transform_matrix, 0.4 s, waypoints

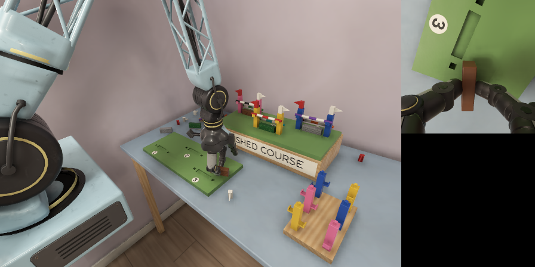R 524 -21 62, 4 1 -100, 94 35 4, 12, tips 0 -18 175, 30 102 174, 0 17 177, -30 101 174. Base. Camera 114 -432 544, 56 66 -50, 72 -69 -12
matrix: -0.351 0.935 0.041 0.524 0.936 0.351 0.009 -0.021 -0.006 0.041 -0.999 0.062; gripper: 0.012; thumb: 0.000 -0.018 0.175; index: 0.030 0.102 0.174; middle: 0.000 0.017 0.177; ring: -0.030 0.101 0.174
base: 0.000 0.000 0.000

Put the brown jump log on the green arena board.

matrix: -0.006 0.999 0.042 0.495 1.000 0.007 -0.008 0.031 -0.008 0.042 -0.999 0.058; gripper: 0.000; thumb: 0.000 -0.002 0.168; index: 0.030 0.097 0.175; middle: 0.000 -0.009 0.165; ring: -0.030 0.097 0.175
